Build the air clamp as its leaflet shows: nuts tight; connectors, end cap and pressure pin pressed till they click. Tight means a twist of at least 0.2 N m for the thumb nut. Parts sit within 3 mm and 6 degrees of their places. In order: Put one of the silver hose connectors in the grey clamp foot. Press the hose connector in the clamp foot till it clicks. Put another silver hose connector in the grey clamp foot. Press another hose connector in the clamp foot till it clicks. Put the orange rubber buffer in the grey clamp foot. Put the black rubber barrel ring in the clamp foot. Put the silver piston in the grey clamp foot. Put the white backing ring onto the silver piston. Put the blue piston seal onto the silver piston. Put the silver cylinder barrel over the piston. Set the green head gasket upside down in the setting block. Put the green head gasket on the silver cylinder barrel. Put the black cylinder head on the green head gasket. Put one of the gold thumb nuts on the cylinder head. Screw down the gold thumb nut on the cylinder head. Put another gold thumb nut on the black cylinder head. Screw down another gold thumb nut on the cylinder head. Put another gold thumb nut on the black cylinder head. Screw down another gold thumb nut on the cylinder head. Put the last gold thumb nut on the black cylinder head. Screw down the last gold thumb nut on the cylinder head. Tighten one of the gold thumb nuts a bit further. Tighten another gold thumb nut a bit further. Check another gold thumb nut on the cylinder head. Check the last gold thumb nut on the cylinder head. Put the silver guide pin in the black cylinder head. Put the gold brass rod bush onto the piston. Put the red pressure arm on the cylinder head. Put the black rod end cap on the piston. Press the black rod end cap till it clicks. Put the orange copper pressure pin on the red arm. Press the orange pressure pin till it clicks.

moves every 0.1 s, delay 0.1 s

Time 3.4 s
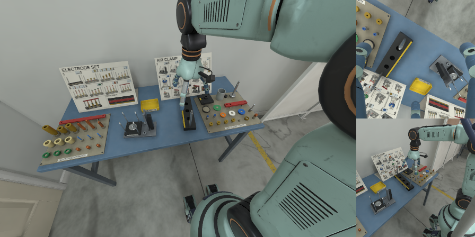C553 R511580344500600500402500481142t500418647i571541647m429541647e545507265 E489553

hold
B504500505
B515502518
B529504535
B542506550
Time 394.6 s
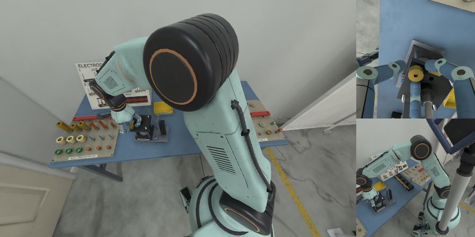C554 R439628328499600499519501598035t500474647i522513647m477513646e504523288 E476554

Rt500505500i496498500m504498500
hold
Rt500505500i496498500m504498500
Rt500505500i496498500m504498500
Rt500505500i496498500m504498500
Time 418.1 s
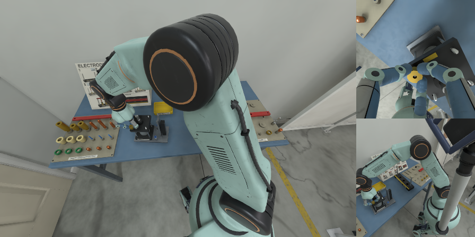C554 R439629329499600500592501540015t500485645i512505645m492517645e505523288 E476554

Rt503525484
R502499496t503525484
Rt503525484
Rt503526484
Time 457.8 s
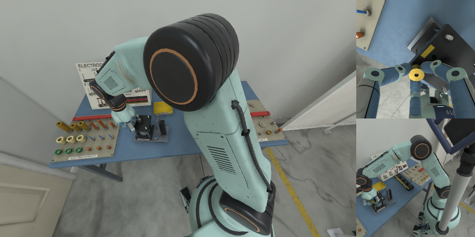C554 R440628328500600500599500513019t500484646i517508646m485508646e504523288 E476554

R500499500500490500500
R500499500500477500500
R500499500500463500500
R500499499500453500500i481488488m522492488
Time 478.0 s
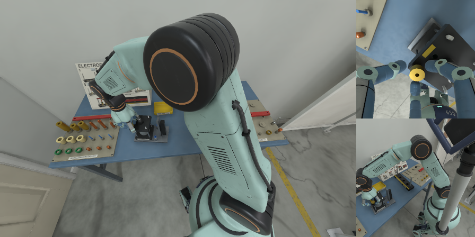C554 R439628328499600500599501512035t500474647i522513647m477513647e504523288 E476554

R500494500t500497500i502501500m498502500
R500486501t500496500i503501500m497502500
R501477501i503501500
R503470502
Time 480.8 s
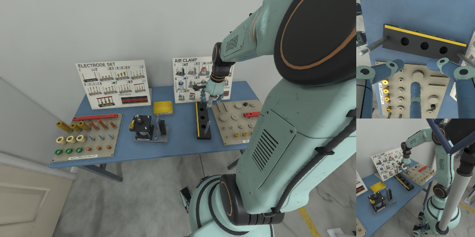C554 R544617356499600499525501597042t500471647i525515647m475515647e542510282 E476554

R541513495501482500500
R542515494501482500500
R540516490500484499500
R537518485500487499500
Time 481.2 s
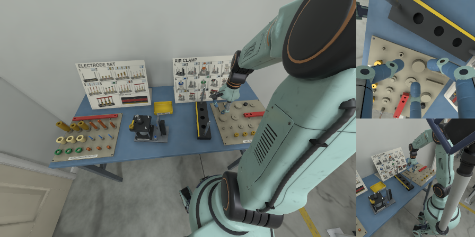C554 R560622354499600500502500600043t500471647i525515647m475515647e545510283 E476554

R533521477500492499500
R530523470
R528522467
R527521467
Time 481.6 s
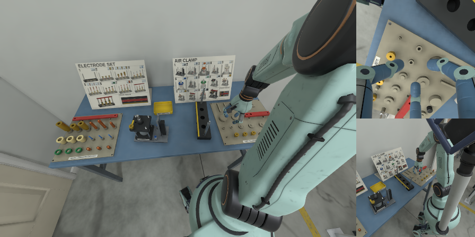C554 R575632343499600500492500600043t500471647i525515647m475515647e549510284 E476554

R524522472
R519524479
R512526487
R505526495
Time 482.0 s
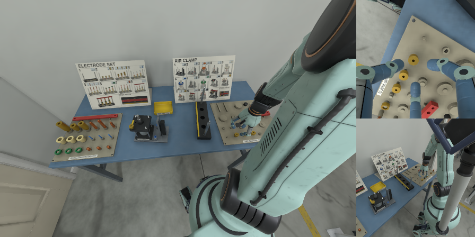C554 R585642332499600500492500600043t500471647i525515647m475515647e554511286 E476554

R502524499
R500520499
R500515500
R500511500
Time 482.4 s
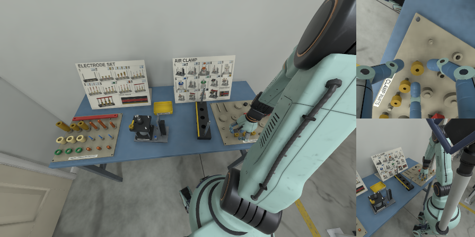C554 R585652331500600499492501600043t500471647i525515647m475515647e558515293 E476554

R500506501
hold
R500500500
hold
hold
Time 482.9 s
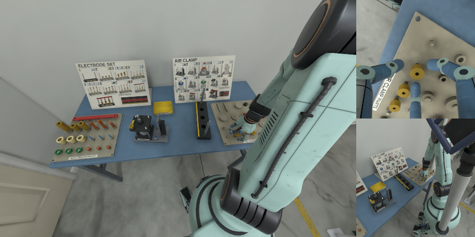C554 R585654331500600499492501600043t500471647i525515647m475515647e559516296 E476554

R501502502
R502504503
R502505503
R501505501
hold
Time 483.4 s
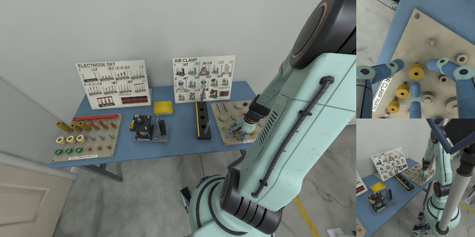C554 R586656332500600499492501600043t500471647i525515647m475515647e560517298 E476554

hold
hold
Rt500505500i496498500m505497500
hold
Rt500505500i496498500
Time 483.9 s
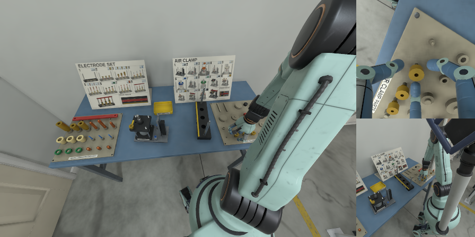C554 R586656332500600499492501600041t500472647i525514647m475514647e561518298 E476554

Rt500505500i496497500m505497500
Rt500505500i496497500m505497500
Rt500505500i496497500m505497500
Rt500505500i495498500m505497500
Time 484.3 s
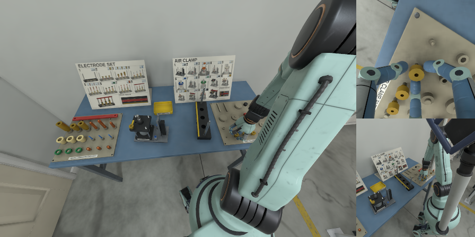C554 R586656332500600499492501600027t500479647i520511647m482510647e560518298 E476554

Rt500505500i495498500m505497500
Rt500502499i496498498m504498498
Rt500508496i488493494m512494493
R500501500t500514493i481489489m519490488
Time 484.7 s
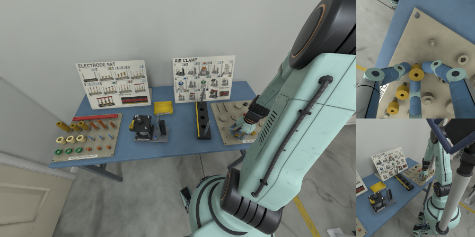C554 R586656332500600499492500600021t500482647i518510648m484509648e560518298 E476554

Rt500516491i479488487m520489487
Rt500515492m519489488
hold
hold
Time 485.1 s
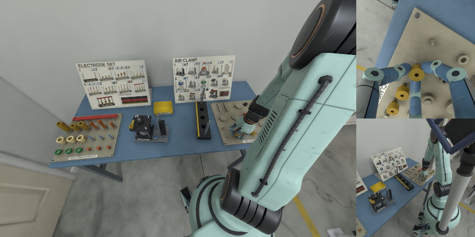C554 R586656332500600499492501600019t500483646i517509647m486508646e561518298 E476554

Rm519490489
hold
hold
hold
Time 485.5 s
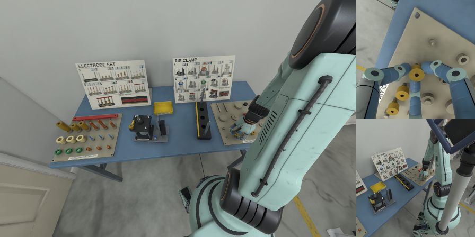C554 R586656332500600499492501600019t500483646i517509647m486508646e561518298 E476554

hold
R500498501
R500497501
R500495500
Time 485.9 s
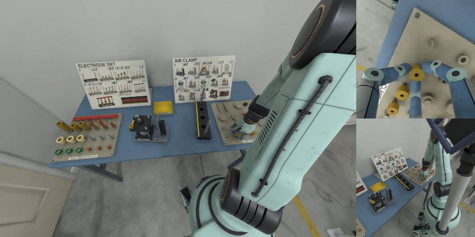C554 R586656332500600499492501600019t500483646i517509647m486508646e560518298 E476554

R500492500
R500488500
R500485501
R500479501
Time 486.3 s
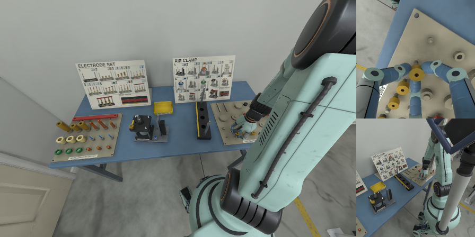C554 R586653332500600500492500600019t500483646i517509647m486508646e559516295 E476554

R499473502
R496468506
R492466513
R485468523
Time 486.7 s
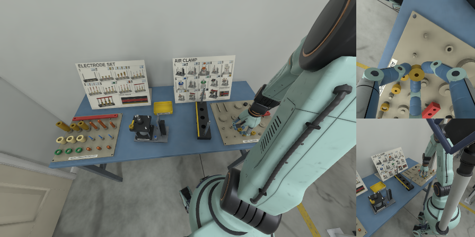C554 R585641334500600500492500600019t500483646i517509647m486508646e554512287 E476554

R480472531
R477476535
R476479535
R470481528500497501500
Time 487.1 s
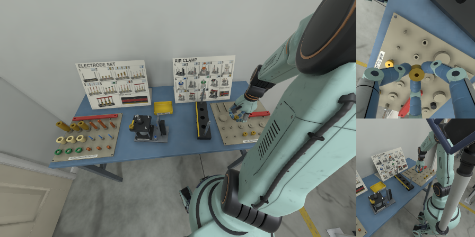C554 R577628346500600499492501600019t500483646i517509647m486508646e550510285 E476554

R463484519500494501500
R457485511501491500500i479487487m518491490
R453484507501490500500
R452484505500490501500
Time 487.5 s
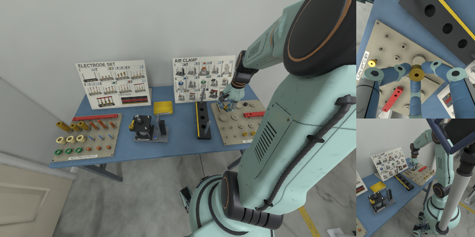C554 R559620355501600500482501598019t500483646i517509647m486508646e544510283 E476554

R453486505500490501500
R454486506500490501500
R454486506500489501500i478490487m517488490
R454488505500489501500
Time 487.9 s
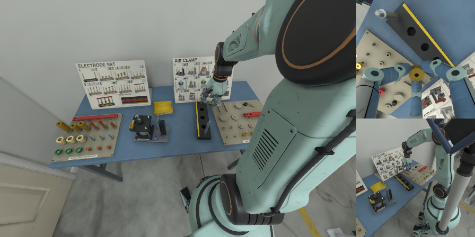C554 R541614357501600500469501595018t500484646i518508646m487510646e542509281 E476554

R454490504500490501500
R454492499500491501500
R452494494500491501500
R451496492500491501500
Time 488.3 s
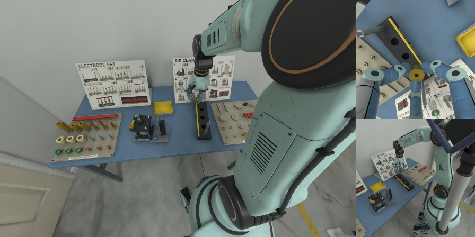C554 R520610358501600500455501589018t500483646i517508646m486509646e538510282 E476554

R451497492500491501500
R450498492500492501500
R451498490499492501500
R452498489499491501500
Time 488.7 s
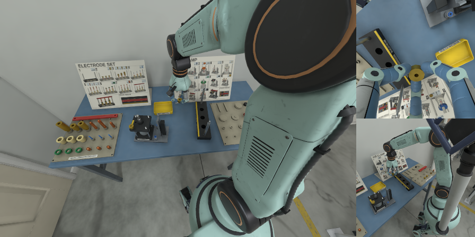C554 R499608355501600500444500583018t500483646i517508646m486509646e533511283 E476554

R452499489500491501500
R452500489500492501500
R452500490500492501500
R457500491500493501500
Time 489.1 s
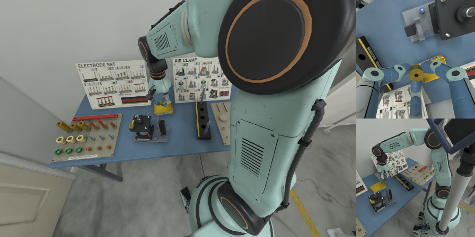C554 R477608350501600500433501575018t500484646i517508646m486509646e526513285 E476554

R462501491500494501500t501514493i478490487m517488489
R472507493500495501500
R481514496500497501500
R491519498
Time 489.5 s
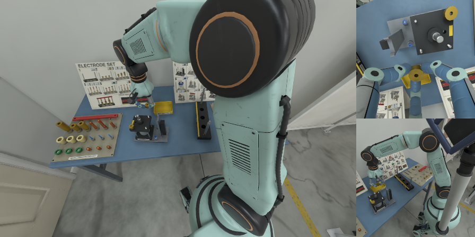C554 R461609346500600500427500568018t500483646i516509646m485508646e519517288 E476554

R498521499500499501500
R501520499
R501516499
R500512500
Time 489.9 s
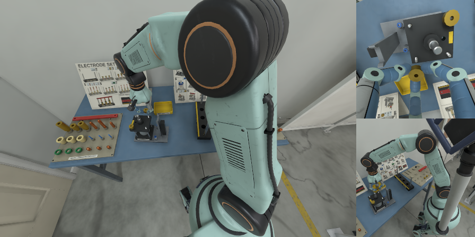C554 R459617345500600500426500567018t500483646i516509646m485508646e516519290 E476554

R500509501
R500505501
hold
hold
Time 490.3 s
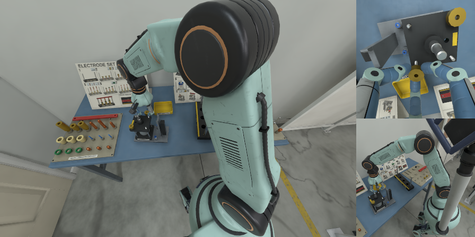C554 R459622345500600500426500567018t500483646i516509646m485508646e515520291 E476554

R500501500
R500503501
R500504501i480489488m519489489
R500505501
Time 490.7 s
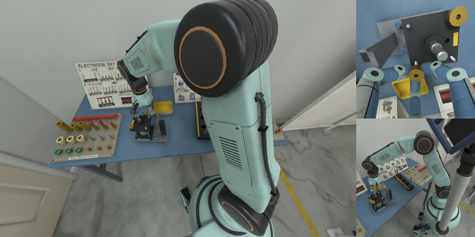C554 R459622345500600500426500567018t500483646i516509646m485508646e514520292 E476554

R500505501
R500503501
R500501501
hold
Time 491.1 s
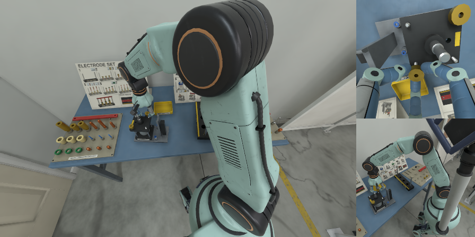C554 R459624346500600500426500567018t500483646i516509646m485508646e514520292 E476554

hold
R501500499
hold
R500501499
R500502500
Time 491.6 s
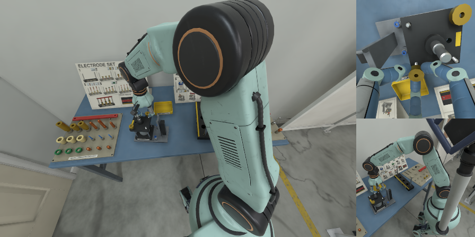C554 R459624346499600500426500567018t500483646i516509646m485508646e514520292 E476554

R500502500
R500502500
hold
hold
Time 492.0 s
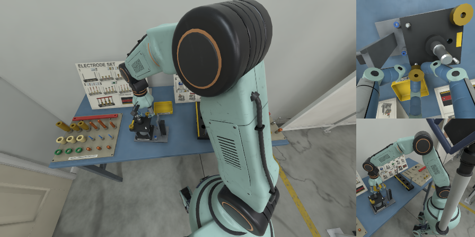C554 R459625346500600500426500567018t500483646i516509646m485508646e514521293 E476554

hold
R501502500
R501504500
R500504500
R500504499
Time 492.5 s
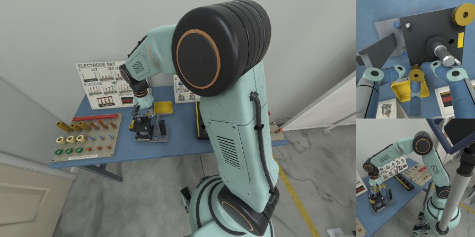C554 R459626346500600500426500567018t500483646i516509646m485508646e514521293 E476554

R500504499
R501503500
hold
hold
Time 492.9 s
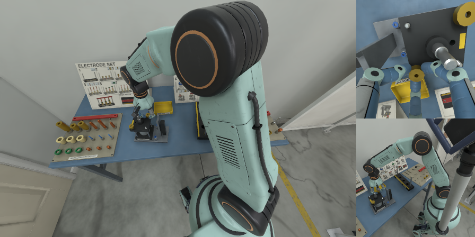C554 R459628346499600500426500567018t500484646i516509646m485508646e513521293 E476554

R501501500500508500500
R501501500500515500500
R500501500499518500500
R500501500499518500500
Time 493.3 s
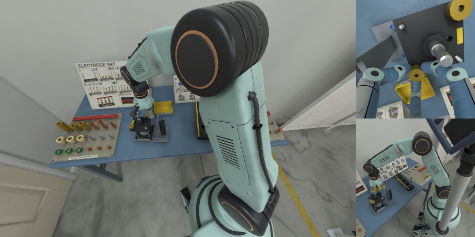C554 R459628346499600500439500579018t500484646i516509646m486509646e513521293 E476554

R500500499500518500500
R500500499500518499500
R500500500500518499500
R500500500500518500500
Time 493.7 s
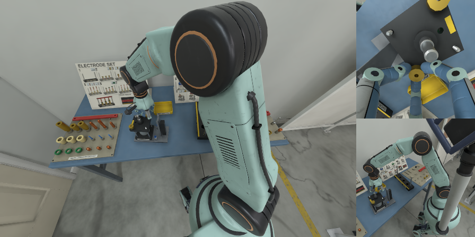C554 R459628346500600500459500591018t500484646i516509646m486509646e513521293 E476554

R500500500500518500500
R500500500500518500500
R500501500500518500500
R500500500500518500500
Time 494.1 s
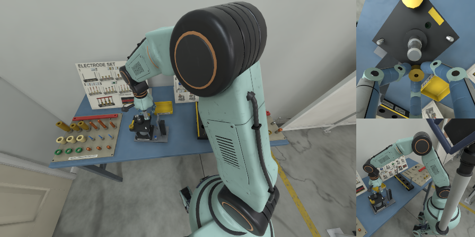C554 R459628346500600500485500599018t500484646i516508646m486509646e513521293 E476554

R499500500500518500500
R499500500500518500500
R500500500500518500500
R500500500500517500500
